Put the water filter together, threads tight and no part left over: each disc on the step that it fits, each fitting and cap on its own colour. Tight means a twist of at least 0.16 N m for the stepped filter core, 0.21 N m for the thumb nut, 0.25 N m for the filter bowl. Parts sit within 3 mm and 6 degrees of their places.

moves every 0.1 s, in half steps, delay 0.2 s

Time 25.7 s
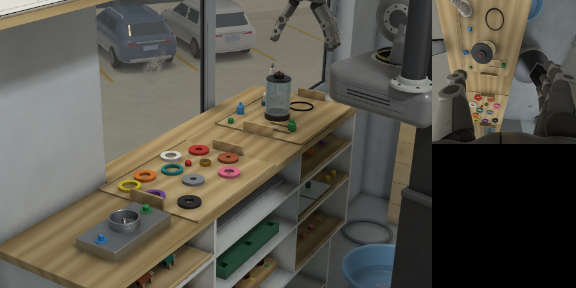C524 R565636761501600500589500455152t500408676i530590678m500590678r470590678e573509682

R532500513500508500500 B500500517
R532500513500506500500 B500500516
R532500513500506500500 B500500515
R530500513502508500500 B500500515
R527500511502506500500 B500500515
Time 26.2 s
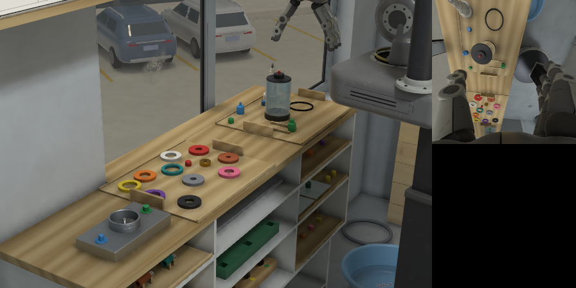C524 R566636761500600500589500455152t500408676i530590678m500590678r470590678e571510682

R525498511500506500500 B500500514
R525500511500506500500 B500500513
R525500511500506500500 B500500512
R523500509500506500500 B500500511
R521500508500504500500 B500500511
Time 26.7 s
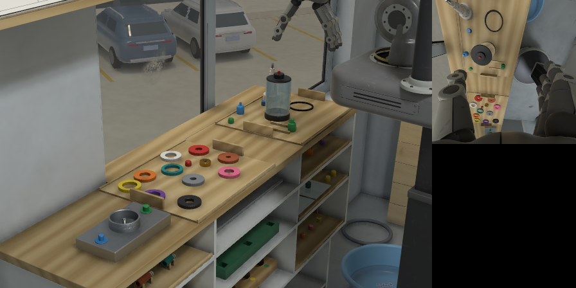C524 R567636762500600500589500454152t500408676i530590678m500590678r470590678e570510681

R519500508500504500500 B500500510
R519500508500504500500 B500500509
R519500508500504500500 B500500508
R517500506500504500500 B500500508
R515500504500504498500 B500500507
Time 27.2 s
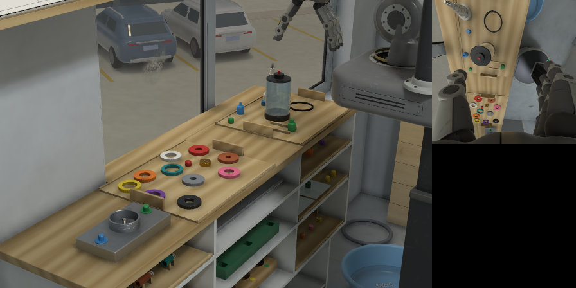C524 R568636762500600500589500454152t500408676i530590678m500590678r470590678e570511681

R515500504500504498500 B500500506
R513500507 B500500505
R511500505500502500500 B500500504
R508500503 B500500503
R508500501500502500500 B500500502
